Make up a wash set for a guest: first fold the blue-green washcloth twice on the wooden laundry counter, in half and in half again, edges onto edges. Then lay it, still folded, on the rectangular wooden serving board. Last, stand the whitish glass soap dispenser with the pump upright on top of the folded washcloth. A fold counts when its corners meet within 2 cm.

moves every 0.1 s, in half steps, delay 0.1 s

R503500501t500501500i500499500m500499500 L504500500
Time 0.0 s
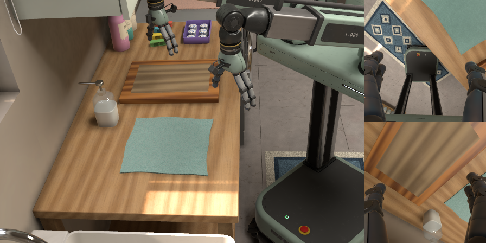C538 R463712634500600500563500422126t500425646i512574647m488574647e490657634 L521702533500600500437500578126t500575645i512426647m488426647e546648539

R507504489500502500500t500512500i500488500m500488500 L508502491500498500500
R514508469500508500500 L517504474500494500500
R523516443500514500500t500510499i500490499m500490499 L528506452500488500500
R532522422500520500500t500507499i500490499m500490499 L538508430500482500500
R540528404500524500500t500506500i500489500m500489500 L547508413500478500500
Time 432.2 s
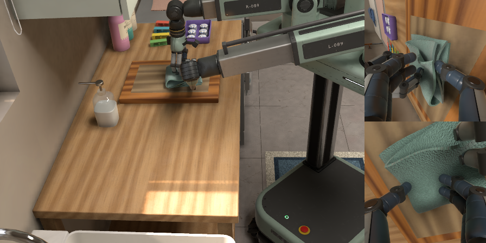C538 R479745643500600500467500405043t500469645i512529646m488530647e506682641 L490742625499559581500581441028t500523646i512478647m488478647e517701574

Ri500501500
Rm500501500 Li500500499
Lt500500499
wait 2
Lt500501500
Ri500502501 L503502498
L504502495
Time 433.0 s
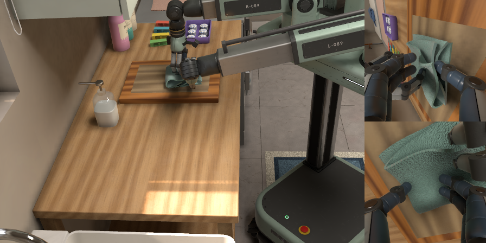C538 R479745643500600500467500405044t500469645i512530646m488530647e506682641 L490742626499559581500581442028t500523645i512478646m488478647e516701575

L504502491
L503504489
L504508486
Ri500501500 L503510485
L502512483
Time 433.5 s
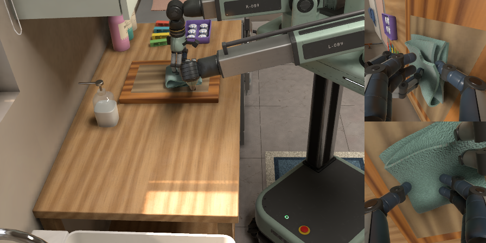C538 R479745643500600500467500405044t500469645i512530647m488530647e506682641 L490743623499558581501581442029t500524645i512478646m488478647e517702573

Rm500501500 L500514484t500499500
L499512482
L498510480
L494506478
L492504477501498502500
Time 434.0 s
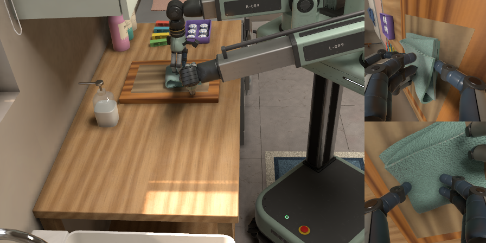C538 R479745643500600500467500405044t500469645i512531647m488530647e506682641 L489745619499558581500581442028t500523645i512478646m488478647e516704570

L483500475501494502500
Ri500500499 L472496475500488500500
L458492478500482500500
L447490484500480500500
Rm500501500 L444490491500478500500
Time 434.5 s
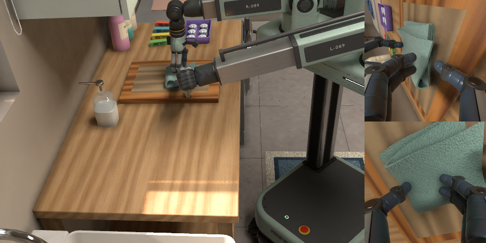C538 R479745643500600500467500405044t500469645i512530646m488530647e506682641 L482744615492558581505581442028t500523645i512478646m488478647e513703566

Ri500500501 L445490497500480500500
L452492500501482502500
L463494503501486502500
Ri500499500 L477498504
hold
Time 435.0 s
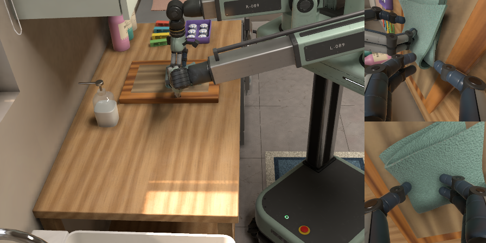C538 R479745643500600500467500405044t500469645i512530647m488530646e506682641 L472742615483558580512582443028t500523645i512478646m488478647e509702566

L498500501
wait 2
R503494501 L498500501
R503486501500498500500 L495500503499500498500
R504474502 L492500507
R503468505 L489498509
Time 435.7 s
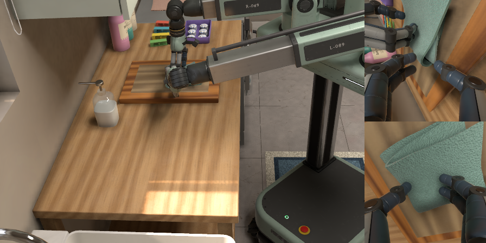C538 R479744643500600500468500405044t500469645i512530647m488530646e506681641 L470742615483558579512581443028t500523645i512478646m488478647e507702567

R505464513m500499500 L488498511
R506464519500498500500 L487500514
R506468527500496500500 L488500516
R507472528500494500500 L491502517
R508480530500492500500 L495502519
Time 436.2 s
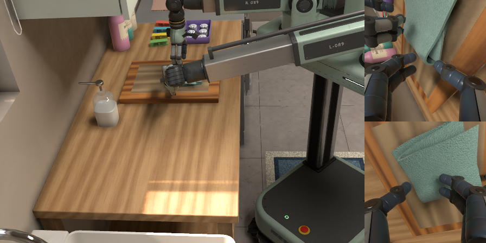C538 R480737647500600500469500405044t500469645i512530647m488530646e507675645 L467742618483558579513581443028t500523645i512478646m488478647e504702569

R507484528501492502500 L498504520
R506488527501494502500 L499504519
R506492522500494500500 L501504518
R506496515 L503502517
R506498510500496500500 L504502519
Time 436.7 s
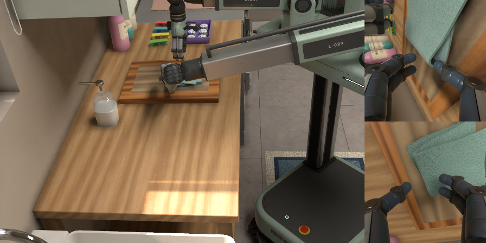C538 R481734653500600500474500403044t500469645i512530647m488530646e508673649 L466743622483558579513581443028t500523645i512478646m488478647e503702573

L505500520
R505500504 L505500520
R504500502500498500500 L505500518
R504502502 L507498512
hold
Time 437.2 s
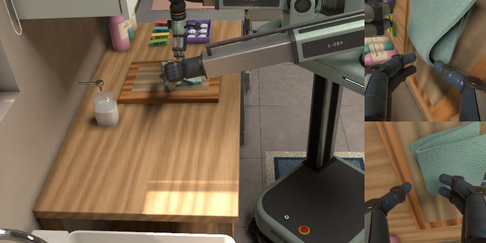C538 R481734654500600500476500403044t500469645i512530647m488530646e508673650 L467743626483558579513581443028t500523645i512478646m488478647e504702576

hold
R503500501 L503500501
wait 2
Rt500488500i500512500m500512500 L501502497
L501502493501498502500
L499502487
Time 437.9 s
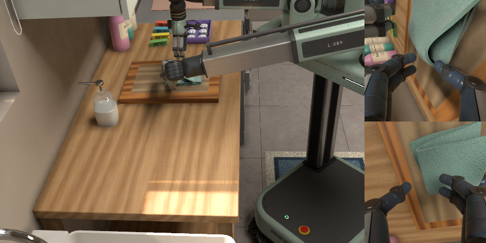C538 R481734654500600500476500403055t500463646i512535647m488535647e508673650 L467743626483558579513581443028t500523645i512478646m488478647e504702576

L499500482
R503500498500498500500 L500500479
R504502500498496501500 L502498478
R506504499497494502500 L503496477
R507506501494492501500 L502494476
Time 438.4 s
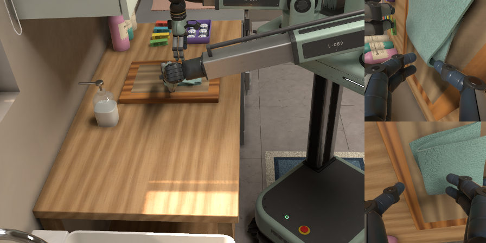C538 R481734654500600499478499403067t500457645i512542647m488541646e508673650 L466743622482558579513582444028t500523645i512478646m488478647e504702573

R509506500491490500500 L506490474500502500500
R509508500489488501500 L508486470500506500500
R511510499488486502500 L519482469500508500500
R512510500488484502500 L528478468500510500500
R512510500488484502500 L542476469500514500500
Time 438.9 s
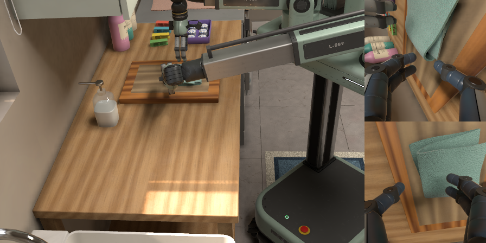C538 R483736654499600492486492401067t500457645i512542647m488541646e510675653 L468740617484558580511582443028t500523645i512478646m488478647e505700567

R512510500488484502500 L552476470500516500500
R511510499488484502500 L560480473500518500500
R511510499488484500500 L565484477500518500500
R511508499489486501500 L564488482500516500500
R509508500491490500500 L558490488500514500500
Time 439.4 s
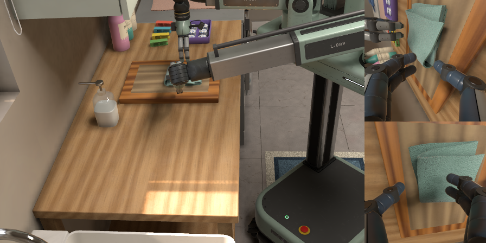C538 R484738653500598483499483402067t500457645i512542647m488541646e511677657 L480735610494558581504582442028t500523645i512478646m488478647e511696562

R507506501494492501500 L544494493500512500500
R504504500496494500500 L530496497
R504502500 L518498499500506500500
hold
hold
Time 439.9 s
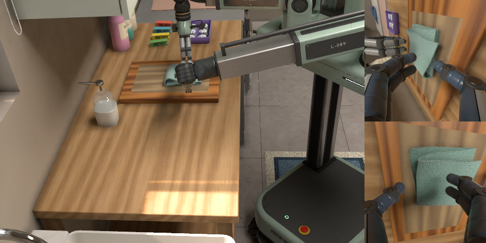C538 R485738653501598479503479402067t500457645i512542647m488541646e511678659 L486734610499558581501581442028t500523645i512478646m488478647e514695561

hold
hold
R504512500
R507524501
R507534501
R507536501
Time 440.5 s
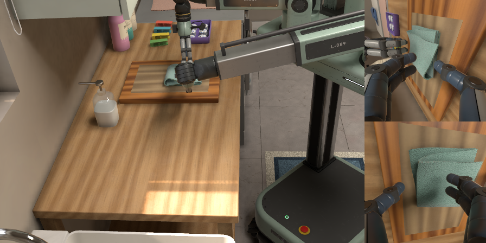C538 R486741653501598479503479402067t500457645i512542647m488541646e512680659 L487734610499558581500581442028t500523645i512478646m488478647e514695561

R506532503
R506526506
R507518508
R506510510
R507506512
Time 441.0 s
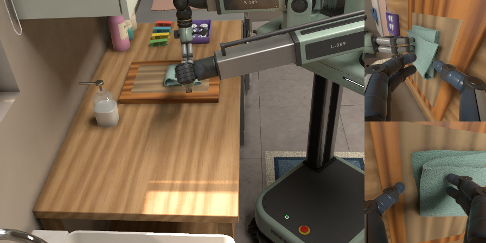C538 R486746654501598479503479402067t500457645i512542647m488541646e512684660 L487734610499558581500581442028t500523645i512478646m488478647e514695561

R508504514
R509502516
R510502517
R510500517
R510500517
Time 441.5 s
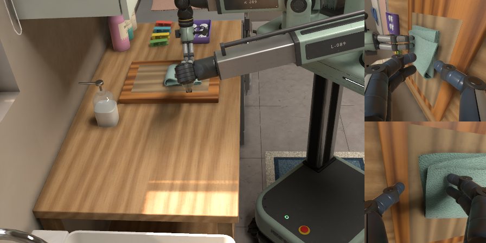C538 R488747657500598479503479402067t500457645i512542647m488542646e513684662 L487734610499558581500581442028t500523645i512478646m488478647e514695561

R508500514
R507500512
hold
hold
hold
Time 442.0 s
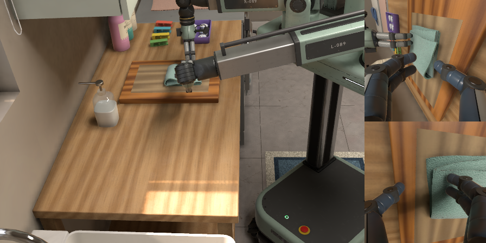C538 R489747660501598479503479402067t500457645i512542647m488542646e514684664 L487734610499558581500581442028t500523645i512478646m488478647e514695561

hold
L504500502498498501500m500502499
L506500506496494500500t500496499i500503499m500505498
L508500514492490498500t500499500i500500501m500502499
L510500522489484497500t500497500i500502500m500503500
L512498530485480495500t500499501i500502501m500500501
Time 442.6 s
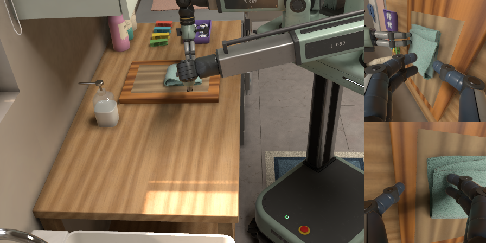C538 R489747660501598479503479402067t500457645i512542647m488542646e514684664 L487734612495562578505579438023t500520645i512479646m488481646e517693564

L515498535481476495500t500498500i500502499m500501500
L518500540478472494500t500501500i500499500m500499500
L520502544478470494500t500501500i500501500
L520506546476468495500
L520510546475468493500i500501500
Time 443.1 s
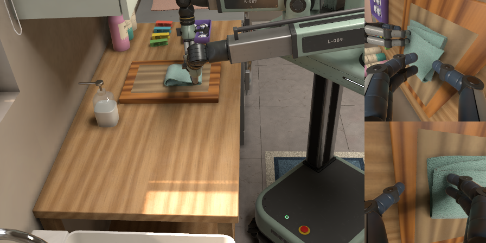C538 R489747660501598479503479402067t500457645i512542647m488542646e514684664 L490735620484572567521569430023t500520645i512481646m488481646e526688577

L519516545475468493500
L517518541476468495500
L515520538479472496500
L513520534481474495500
L510520526484478496500
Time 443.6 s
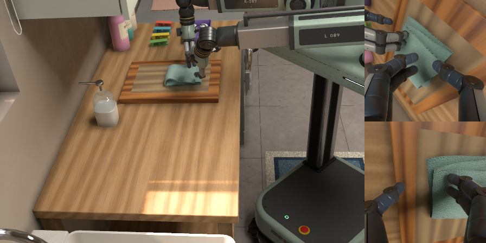C538 R489747660501598479503479402067t500457645i512542647m488542646e514684664 L493739628475583550539556427022t500520645i512481646m488481646e534686592

L509518520486482496500
L506514510
L505510504495494499500
hold
L503504501
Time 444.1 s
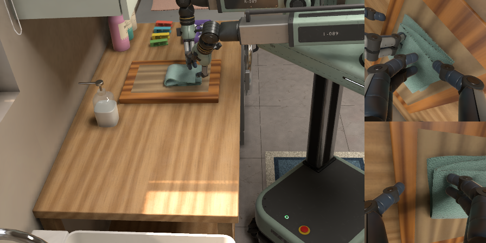C538 R489747660501598479503479402067t500457645i512542647m488542646e514684664 L493741630473587542547550427022t500520645i512481646m488481646e536686598

hold
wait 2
L504504500
L504508500
L504512500
L502512499
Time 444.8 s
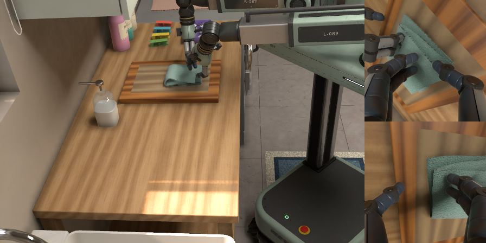C538 R489747660501598479503479402067t500457645i512542647m488542646e514684664 L494743630473587542547550427022t500520645i512481646m488481646e536687598

L502512499
L502510499
L503510501
L503510501
L503510501
